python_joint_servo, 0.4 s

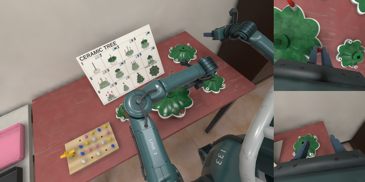R joints 56 57 -34 97 -136 67 31, 633 -391 970, 84 -8 -53, -9 -100 0, 65. L joints 106 -3 -97 86 -91 83 90, 442 -107 890, 31 0 -95, 0 -100 0, 14. Torso joints 258. Base. Camera 128 231 1518, 56 -13 -82, -43 -89 -15
right.servo_j([0.985, 0.988, -0.600, 1.689, -2.374, 1.168, 0.541])
right.gripper.move(0.065)
left.servo_j([1.856, -0.061, -1.695, 1.504, -1.591, 1.448, 1.571])
left.gripper.move(0.014)
torso.move(0.258)
base.move(0.000, 0.000, 0.000)

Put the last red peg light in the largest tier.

left.servo_j([1.852, -0.061, -1.699, 1.505, -1.596, 1.444, 1.574])
left.gripper.move(0.029)
